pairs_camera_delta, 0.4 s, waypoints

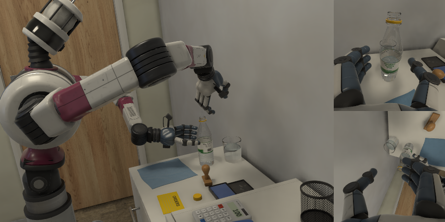R 182 -36 1260, 33 58 74, -79 60 -11, 58, tips 0 -38 145, 23 37 147, 0 37 147, -23 37 146. L 117 112 1448, 100 6 6, 4 31 -95, 88, tips 0 54 145, 23 -52 147, 0 -52 147, -23 -52 147. Camera 668, -12 -95 -29

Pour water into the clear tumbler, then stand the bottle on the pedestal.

R: position x=+0 y=+0 z=+0 grip=+1 thumb thumb_x=+0 thumb_y=-1 thumb_z=+0 index index_x=+0 index_y=+0 index_z=+0 middle middle_x=+0 middle_y=+0 middle_z=+0 ring ring_x=+0 ring_y=+1 ring_z=+0 | L: position x=-48 y=-43 z=-14 rotation rx=-0.9 ry=-4.0 rz=+12.0 grip=+1 thumb thumb_x=+0 thumb_y=+0 thumb_z=+0 index index_x=+0 index_y=-1 index_z=+0 middle middle_x=+0 middle_y=+0 middle_z=+0 ring ring_x=+0 ring_y=-1 ring_z=+0
